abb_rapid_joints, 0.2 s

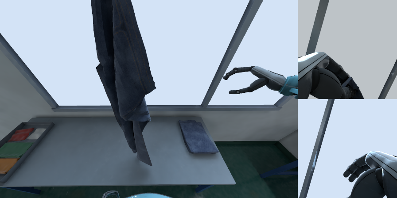R joints 121 93 -118 109 145 -26 -28, 456 -343 793, 36 65 -67, 81 14 57, 51, tips 15 14 124, 21 80 126, 4 80 126. L joints 165 36 -133 90 150 -28 60, 464 92 1131, 20 -89 -42, -98 -14 -17, 0, tips 15 -42 122, 19 -56 125, 4 -56 124. Torso joints 747. Base. Head 0 40. Camera 95 0 1014, 77 0 -64, 0 -100 0
T_ROB_R: MoveAbsJ [121.1,93.4,-117.9,108.9,144.8,-26.5,-28.1], vmax, fine, tool0;
T_ROB_R: g_MoveTo 51.1;
T_ROB_R: Set_thumb [15.0,13.7,124.4];
T_ROB_R: Set_index [21.2,79.8,125.6];
T_ROB_R: Set_middle [3.8,79.9,125.6];
T_ROB_L: MoveAbsJ [165.3,36.4,-133.3,89.9,149.7,-27.5,60.2], vmax, fine, tool0;
T_ROB_L: g_MoveTo 0.0;
T_ROB_L: Set_thumb [14.6,-42.1,122.1];
T_ROB_L: Set_index [19.0,-55.9,124.6];
T_ROB_L: Set_middle [3.7,-55.7,124.3];
Set_torso [747.1];
Set_base [0.0,0.0,0.0];
Set_head [0.0,40.0];

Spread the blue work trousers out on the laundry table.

T_ROB_R: MoveAbsJ [121.1,93.6,-117.8,109.0,144.7,-26.5,-28.0], vmax, fine, tool0;
T_ROB_R: g_MoveTo 51.3;
T_ROB_R: Set_thumb [15.1,13.5,124.4];
T_ROB_R: Set_middle [3.8,80.0,125.6];
T_ROB_L: MoveAbsJ [165.4,36.4,-133.3,89.8,149.7,-27.7,60.2], vmax, fine, tool0;
T_ROB_L: Set_thumb [18.6,-63.2,112.2];
T_ROB_L: Set_index [19.6,-39.2,117.5];
T_ROB_L: Set_middle [4.5,-48.8,120.6];
Set_base [0.1,0.0,0.0];
